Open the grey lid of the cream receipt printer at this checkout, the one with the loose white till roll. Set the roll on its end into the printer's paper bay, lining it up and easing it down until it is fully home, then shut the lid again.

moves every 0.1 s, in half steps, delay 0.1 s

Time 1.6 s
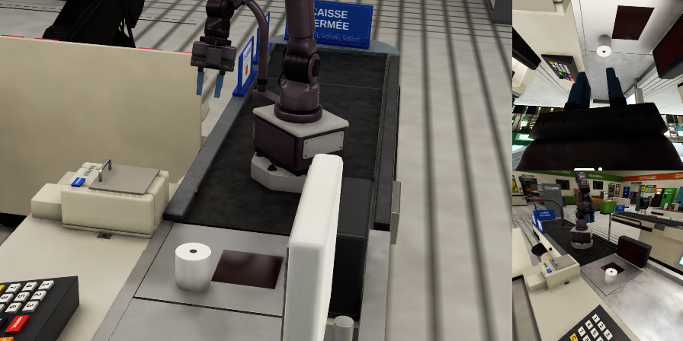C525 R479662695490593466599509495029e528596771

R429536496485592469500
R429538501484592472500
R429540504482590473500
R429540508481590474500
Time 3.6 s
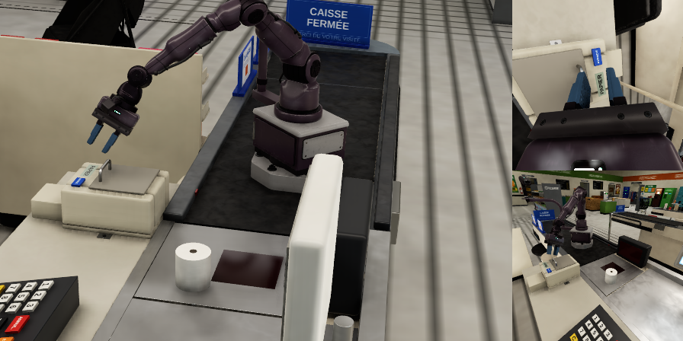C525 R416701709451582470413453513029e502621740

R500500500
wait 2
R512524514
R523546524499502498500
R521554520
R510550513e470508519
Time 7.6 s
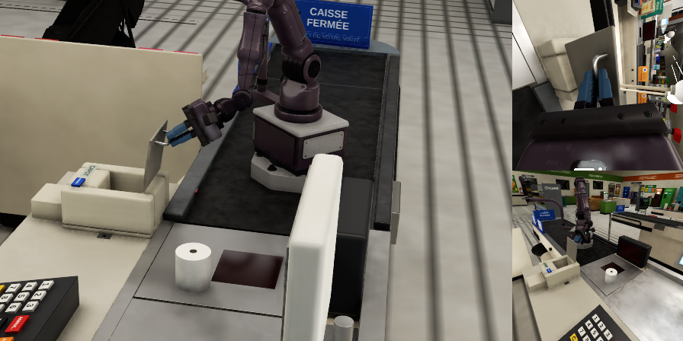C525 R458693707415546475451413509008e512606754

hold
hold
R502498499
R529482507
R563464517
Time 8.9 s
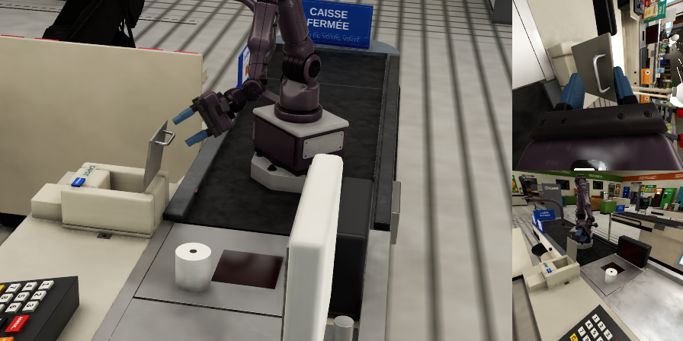C525 R464688704418549470446416510058e517602759

R450496416480478477500
R456498414479478475500
R464502417481478474500
R472504417484478472500
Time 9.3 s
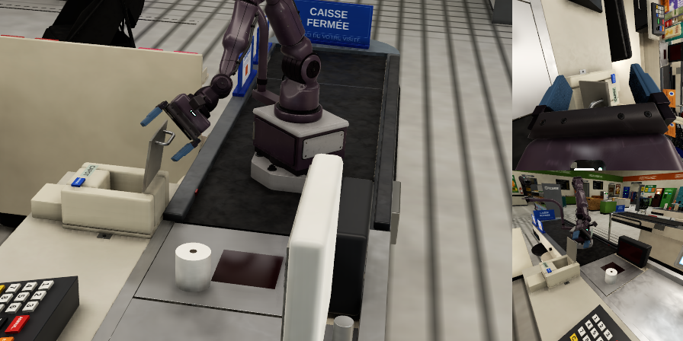C525 R453687686433556451431429512093e508606757

R481510419486480471500
R490514421489480469500
R502520426493480467500
R512524429496482468500
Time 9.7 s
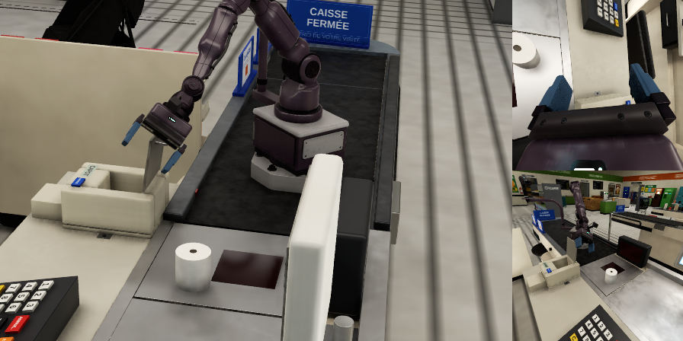C525 R448689669455563437416446507093e500613752

R523530434500484468500
R534534439505484468500
R541540442509488467500
R547546446515490469500
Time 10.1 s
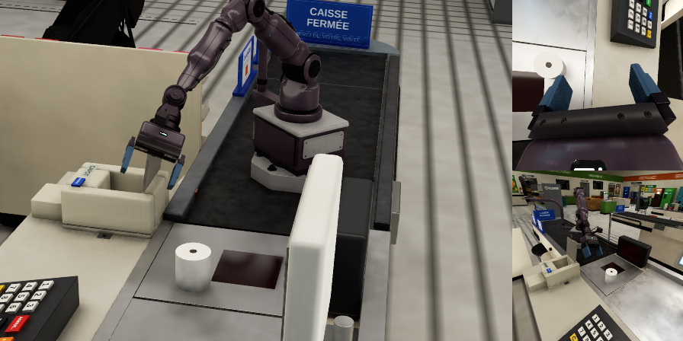C525 R453696655480571432405469496093e501622740

R553550452521494472500
R555554460526498476500
R557554467529504482500
R555552476532506487500
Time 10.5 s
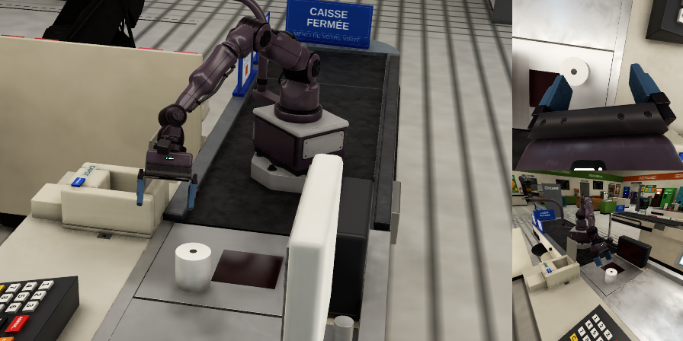C525 R464706644499583444401491488093e505635727

R549548481533508493500
R541542488530508497500
R532532496523506501500
R522522499517506502500
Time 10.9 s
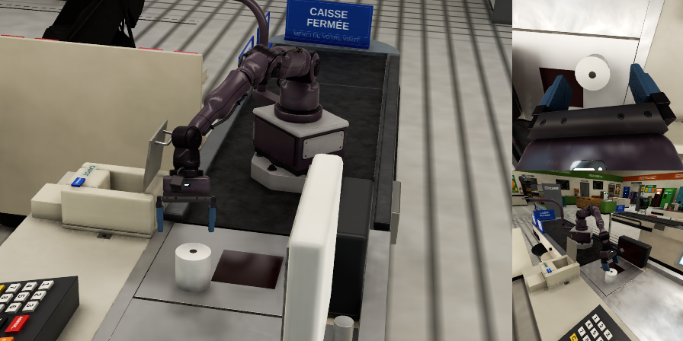C525 R475717640503594465400500492093e512649718

R512512498
hold
R500500500500500500500
hold
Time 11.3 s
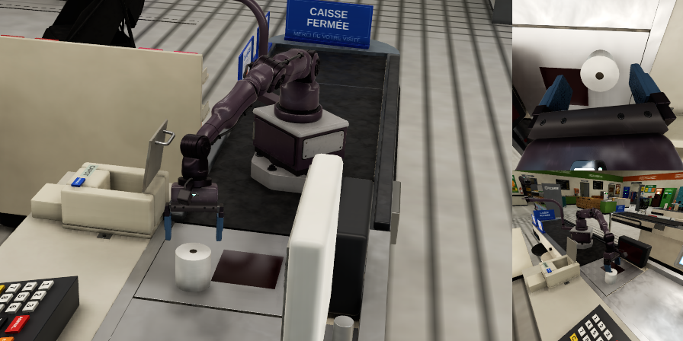C525 R478720640501596472400500495093e514653716

R500500500
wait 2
R502526503
R501550506
R500550504
R499534503
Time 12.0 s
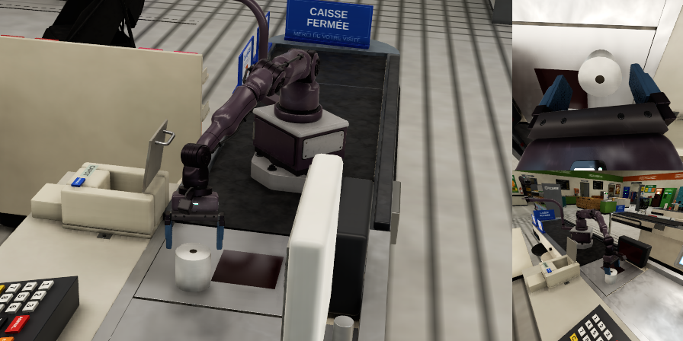C525 R478727641501596472400500495093e513655716

R500518500
R500506500
hold
R500500500
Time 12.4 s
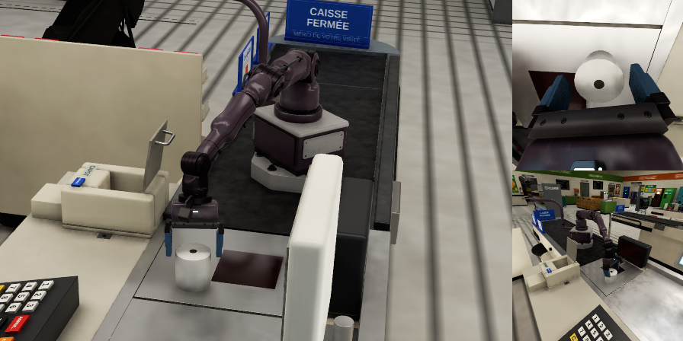C525 R478730641501596472400500495093e513658716

R500500500500500500460
R500500500500500500460
R500500500500500500460
R500500500500500500490
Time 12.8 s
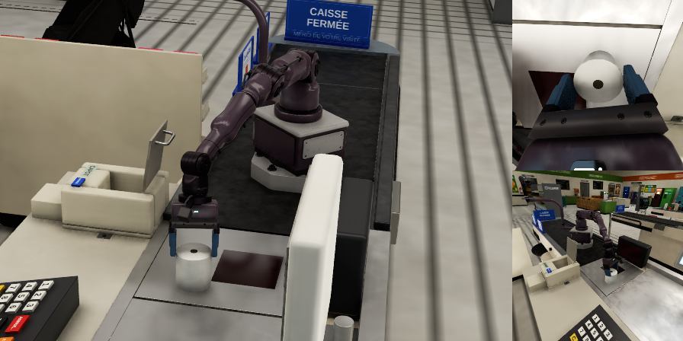C525 R478730641501596472400500495075e513658716

R497496502500500500490
R479478512500500500490
R459454521500502500500
R441436533500504500500
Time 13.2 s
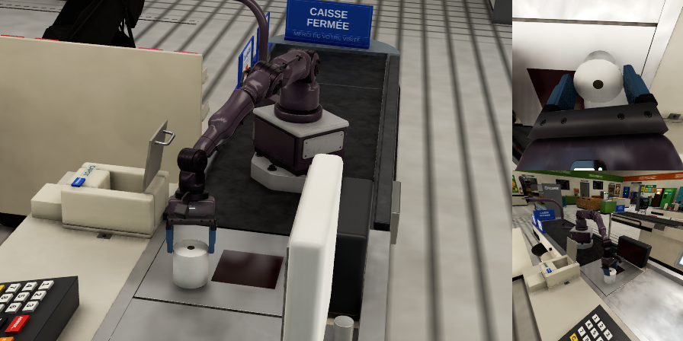C525 R475727643501596472400500495075e512657716

R431434544500506500500
R425436550500508500500
R431444548502506499500
R458466531501504502500
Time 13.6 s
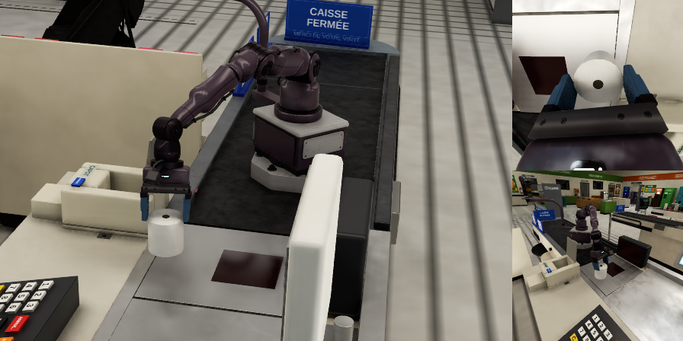C525 R460714652500596472400500500075e506647721

R485488511
R500498500500500500500
hold
R497496502
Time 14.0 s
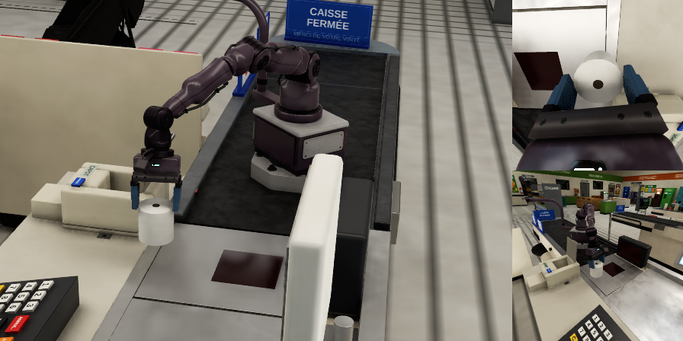C525 R457711655500596473400500501075e504644723

R472478523500504500500
R445460545500508500500
R431456560500508500500
R430458563500508500500
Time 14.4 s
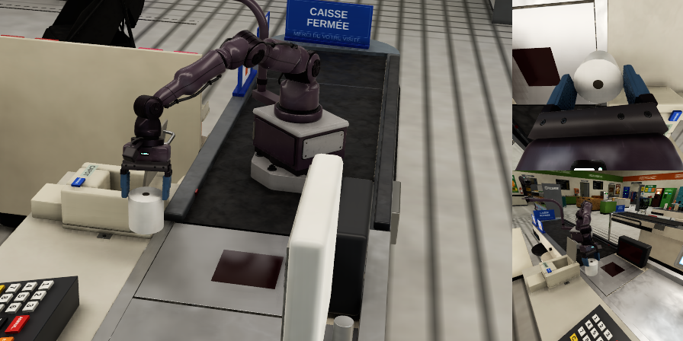C525 R449706661499596472400500505075e502642725

R431464569500508500500
R433472572500508500500
R440478580500508500500
R450484586500508500500
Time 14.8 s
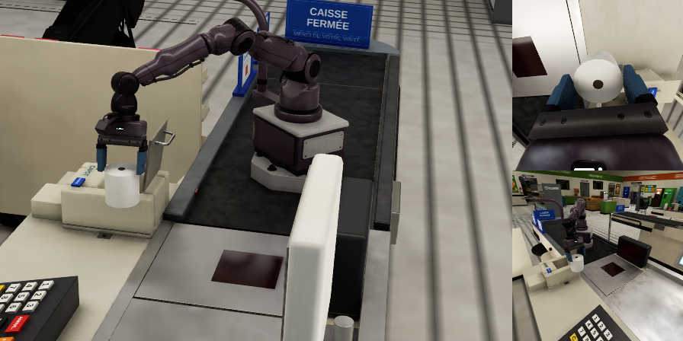C525 R434699676497596472401500511075e495637733

R467492592500508500500
R486500597500506500500
R503504595
R514506586
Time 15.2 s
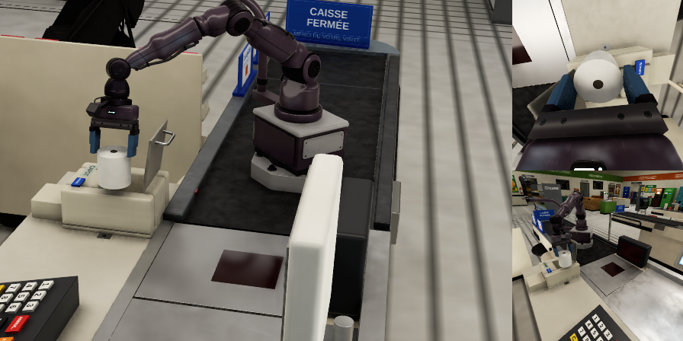C525 R428698697496596472401500516075e493628741

R520508567502502499500
R517508550
R510504526
hold
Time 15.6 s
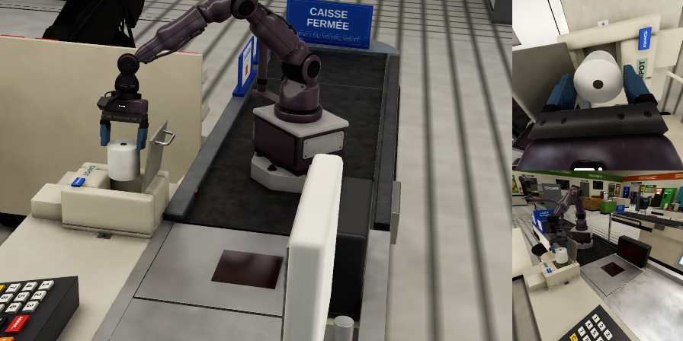C525 R432700710496596473401500517075e496619747

hold
hold
R500526500
R500552500
R500564500
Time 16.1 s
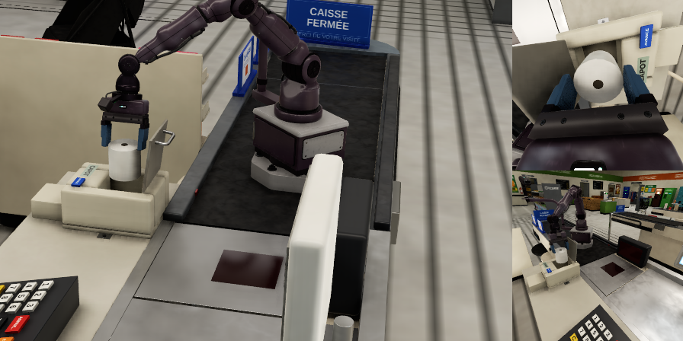C525 R432702710496596473401500516075e496620747

R500562500
R500554500
R500546500
R500536500
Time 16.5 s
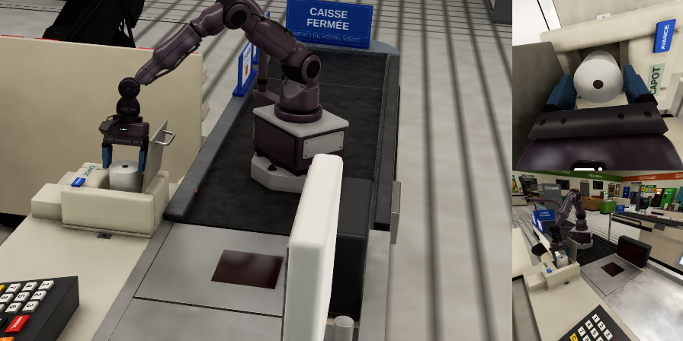C525 R432716711496596473401500516075e491626745

R500530500
R498528501
R500526500
R501524502
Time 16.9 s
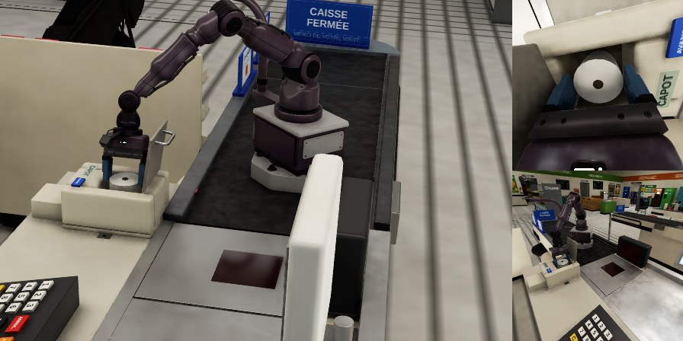C525 R432723710496596473401500516075e489630744

R500518500
R500510500
hold
hold
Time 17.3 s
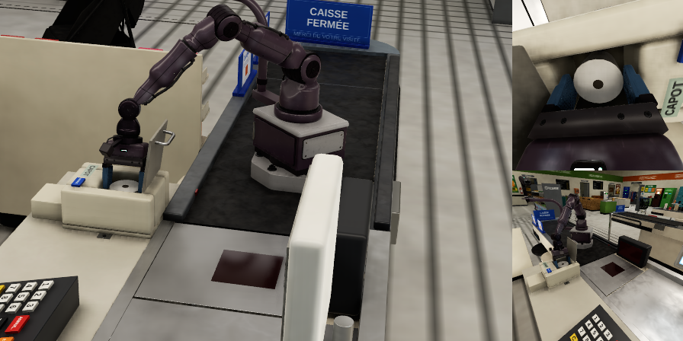C525 R432728710496596473401500516075e487632744

R501502502500500500514
R501502502500500500504
hold
hold
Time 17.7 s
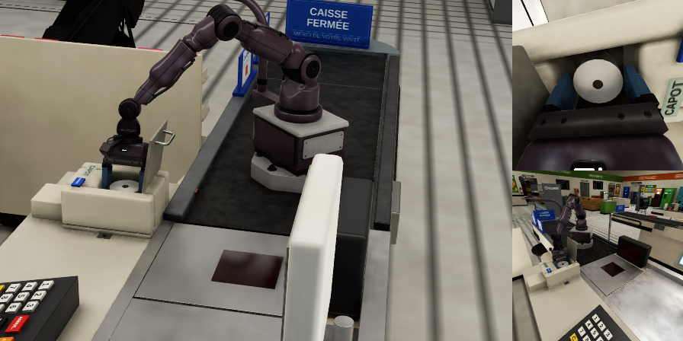C525 R432728710495596473401500516077e487632744

R501488502
R501462502
R502436499
R500426500
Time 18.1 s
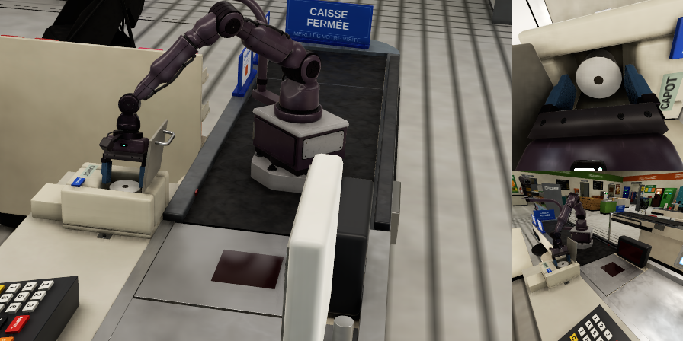C525 R432722711496596472401500516079e488630744

R502442499
R500472500
hold
hold
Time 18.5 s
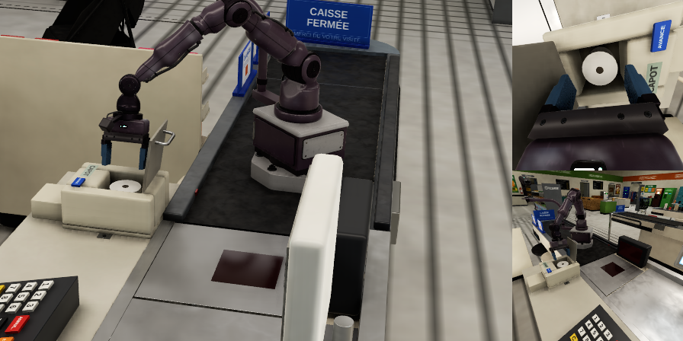C525 R432713710496596473401500517079e492624746

hold
hold
R496470500494502510460
R492438502489504520460
R495422503485504527460
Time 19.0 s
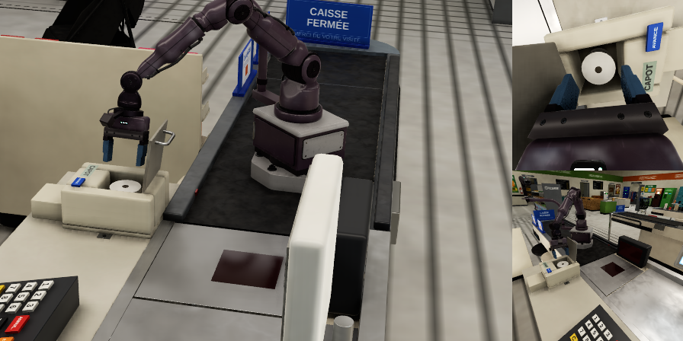C525 R431708711490595470402495518058e493622747

R498418501483504530500
R503418498484506532500
R510422494485506531500
R522430490486506533500
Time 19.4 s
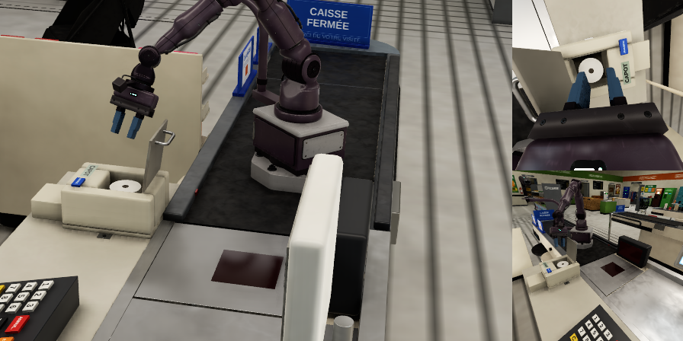C525 R431691711468586460406476523029e503610755

R533438486487506535500
R544448480489504534500
R554456478494504533500
R564470482497504536500
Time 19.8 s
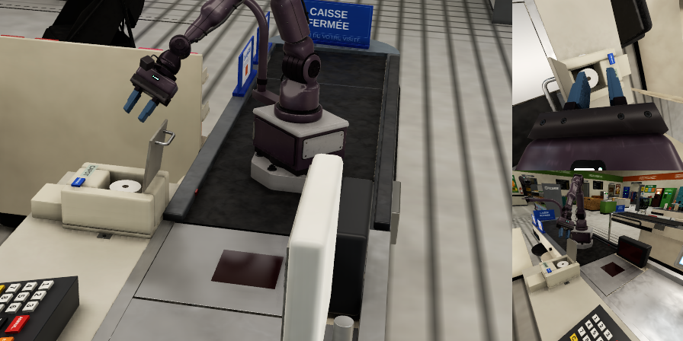C525 R439678707446571454416455529029e515601763

R568486487502502536500
R570506495510502534500
R572522501515502531500
R563534506520502528500
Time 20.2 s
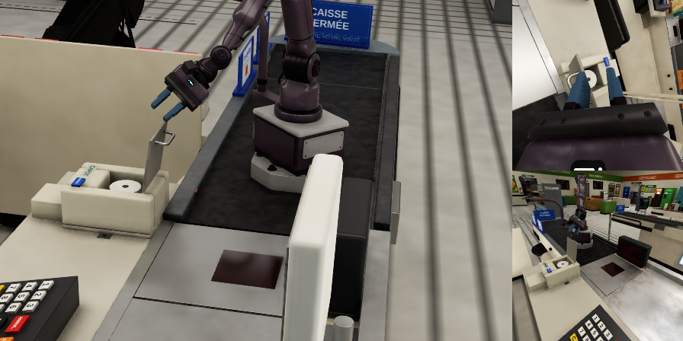C525 R455676705429556458431434528029e525597766

R553540509524502526500
R534544511524504523500
R511542512524504518500
R491540508521504513500
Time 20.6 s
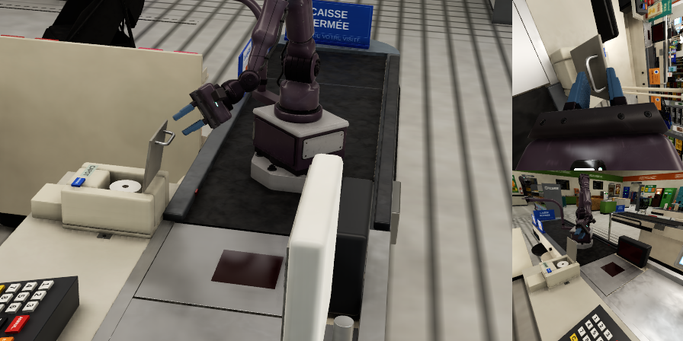C525 R464685707418548469445418517029e527599760

R477538504517504509500
R471532498510502506500
R472522495505500502500
R482510496
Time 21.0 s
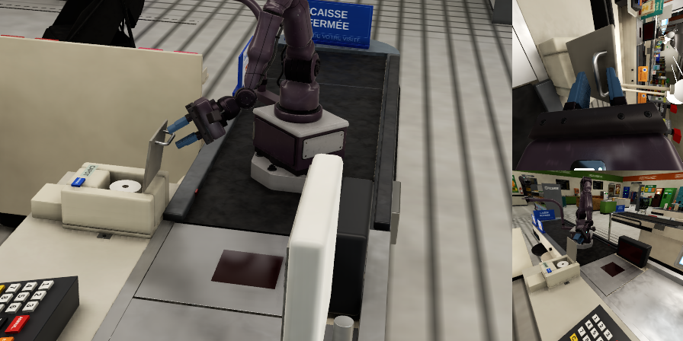C525 R460693707415546475451413508029e524604750

hold
hold
hold
R500500500500500500478
hold
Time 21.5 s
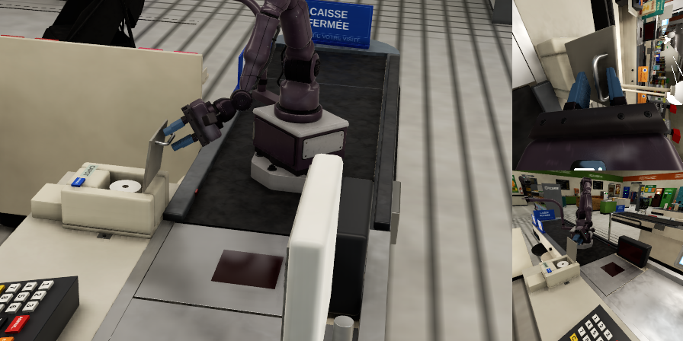C525 R458693707415547476450414508029e523606748

hold
hold
R489498501501500497500
R471492505500500491500
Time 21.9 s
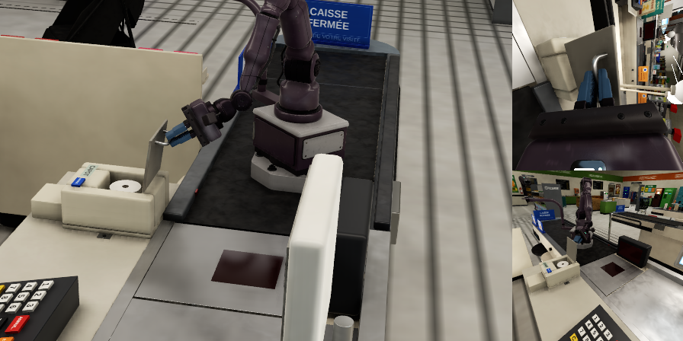C525 R458693707415546476450414509008e523606748

R451490507500500484500
R440494508498498480500
R439502509498498480500
R439508509498498480500
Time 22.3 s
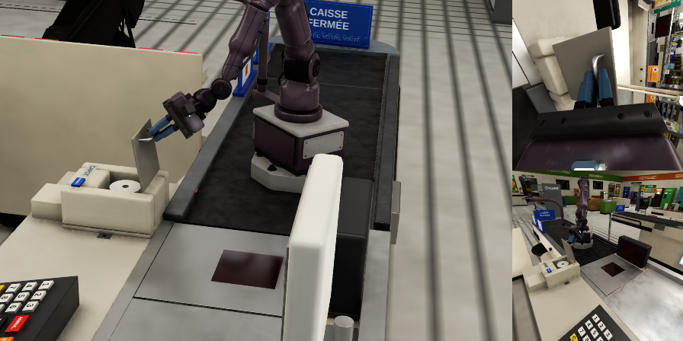C525 R447691709421556475440421511008e519604752

R439516509498498480500
R440524508498498480500
R445532508498500480500
R448538506496500481500
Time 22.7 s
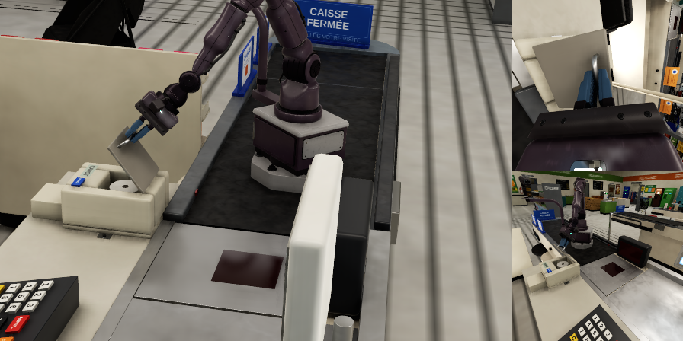C525 R433695711431567474429431512008e511607752

R453544506496500481500
R459548505495500480500
R467550503496500481500
R473548501497500483500
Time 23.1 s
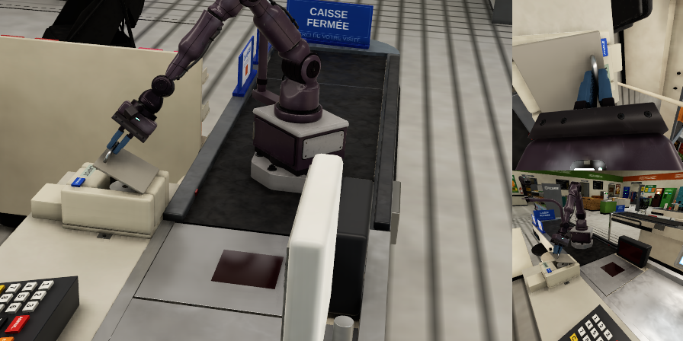C525 R423705713442576471419443513008e499613752

R482544501498502485500
R488538500499502489500
R492532498498502492500
R496524498499502494500
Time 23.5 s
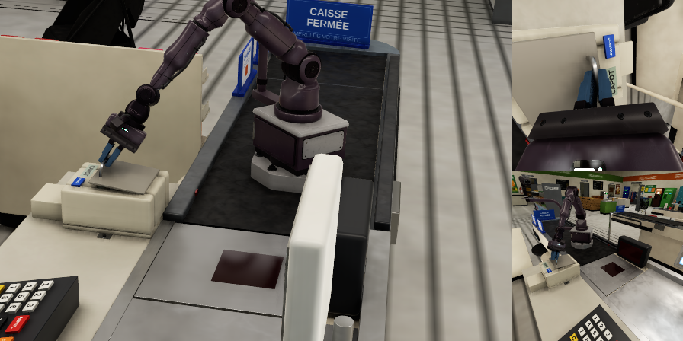C525 R419713714449581470414451514008e492620752

R498514497500502496500
R501506497499502498500
hold
R501502497
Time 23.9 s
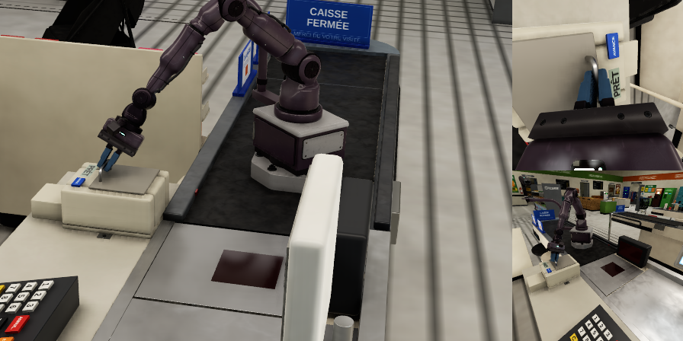C525 R418716714452582470412454514008e489622751

hold
R501502497500502500519
hold
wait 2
R510482506
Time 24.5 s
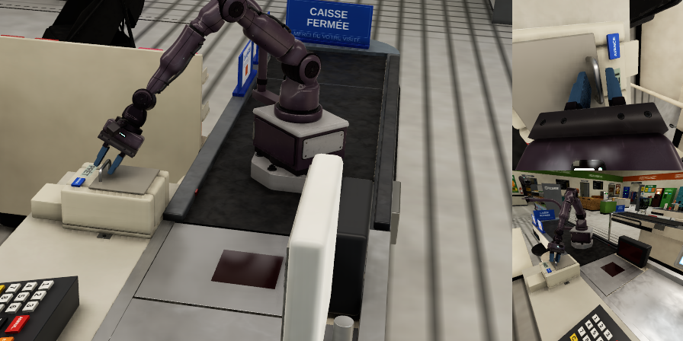C525 R419716713452582470412454514027e490623751

R528452516
R531448519
R516472512
R504494502
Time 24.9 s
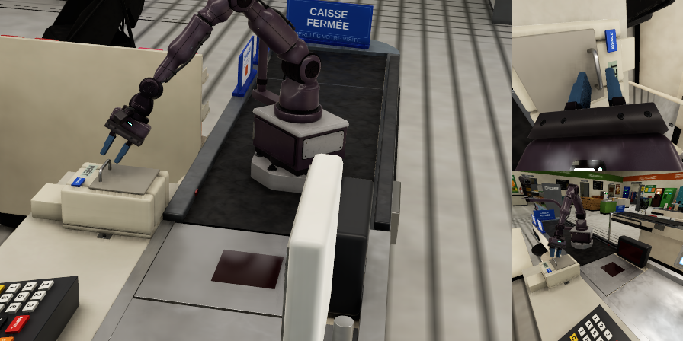C525 R423709716451582470413454515027e495616753

hold
hold
R507466505500500500540
R515434510500500500540
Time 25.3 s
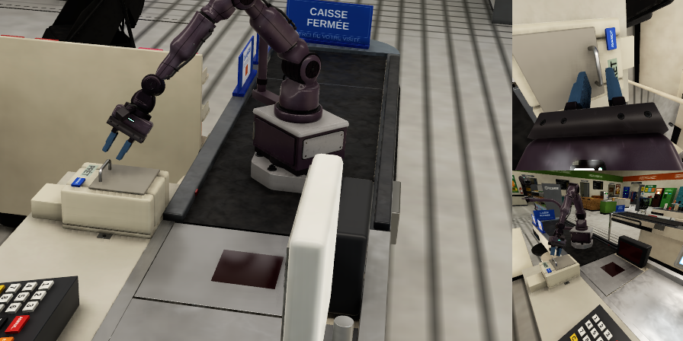C525 R424707716452582470412454514027e496615753

R518420511500500500540
R515420510500500500535
R514426508
R514434508
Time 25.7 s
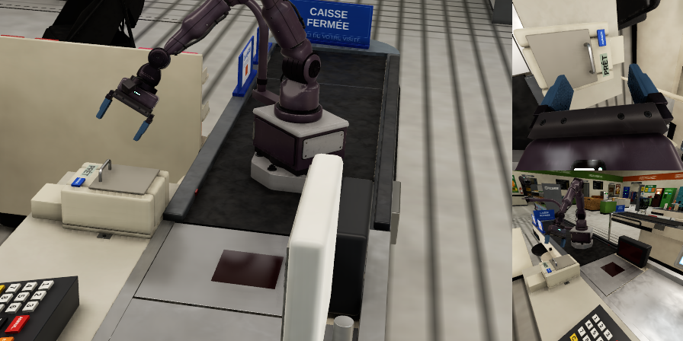C525 R427690719451582470413454514094e507608754

R511446507
R507458505
R504478502
hold
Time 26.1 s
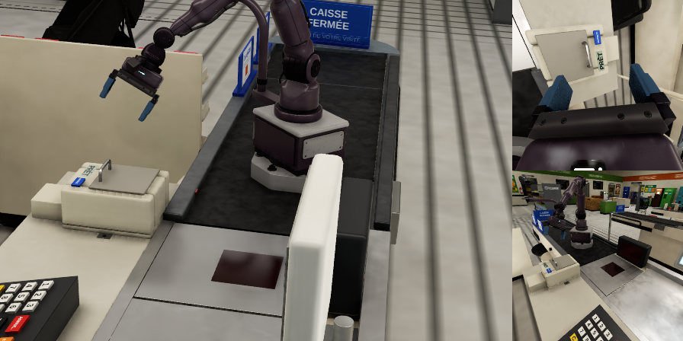C525 R429679720451582470413454514093e515603757

R500500500
hold
hold
hold
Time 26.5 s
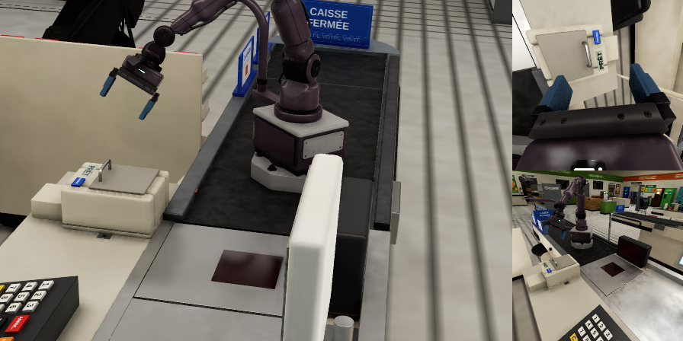C525 R429679720451582470413454514093e515603757

hold
hold
hold
hold
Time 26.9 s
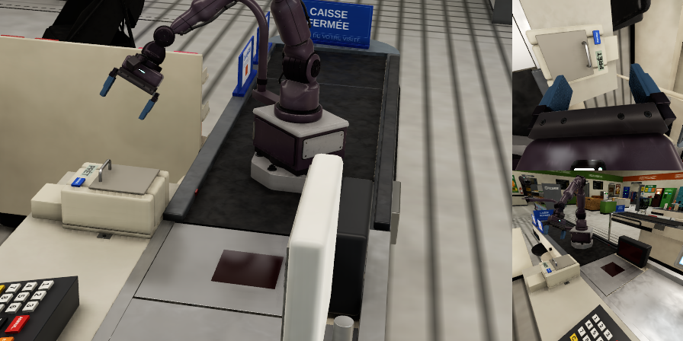C525 R429679720451582470413454514093e515603757

done
